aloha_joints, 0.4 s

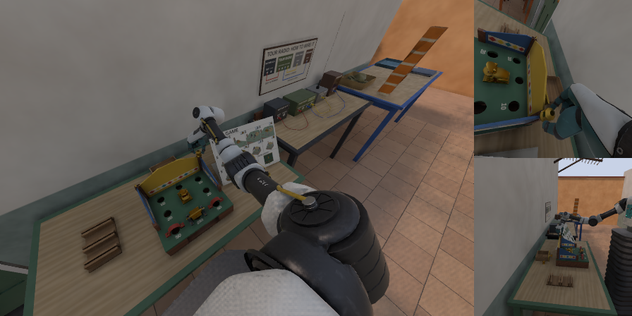R joints 49 22 55 46 -86 -58, 609 -349 214, 0 -1 -100, 66 75 -1, 16, tips 17 25 125, 15 67 126, 7 45 69, -10 42 62, -22 41 56. Torso joints 440. Base. Head -46 46. Camera 50 -63 784, 48 -50 -72, -72 -70 0
[0.852, 0.381, 0.955, 0.805, -1.496, -1.019, 0.17, 0.017, 0.025, 0.125, 0.015, 0.067, 0.126, 0.007, 0.045, 0.069, -0.010, 0.042, 0.062, -0.022, 0.041, 0.056, 0.440, 0.000, 0.000, 0.000, -0.800, 0.801]

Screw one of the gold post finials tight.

[0.853, 0.380, 0.953, 0.803, -1.495, -1.018, 0.11, 0.000, 0.030, 0.124, 0.033, 0.063, 0.125, 0.007, 0.045, 0.068, -0.010, 0.042, 0.062, -0.021, 0.041, 0.055, 0.440, 0.000, 0.000, 0.000, -0.799, 0.801]
